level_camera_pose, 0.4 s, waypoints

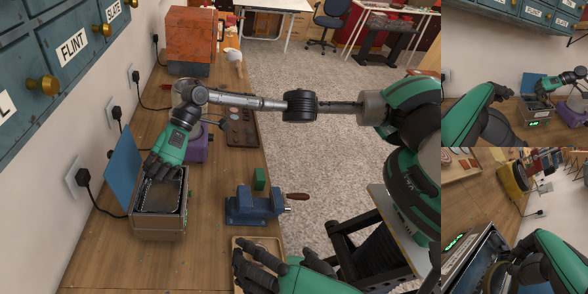R -111 496 436, -45 89 -4, 0 -4 -100, 0, tips 15 40 124, 21 56 125, 4 54 125, -12 50 122, -28 53 110. L 119 377 190, -18 59 79, 98 21 6, 96, tips 15 12 123, 21 -106 124, 4 -106 125, -13 -107 122, -28 -104 102. Camera 686, 6 66 75, 100 -8 0
R472624359455589496500496400000t500500500i500500500m500500500r500500500l500500500 L530594298482559579598521506096t500500500i500500500m500500500r500500500l500500500

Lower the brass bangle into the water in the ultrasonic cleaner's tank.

R472637360455589496500496400000t499514495i500491496m501493497
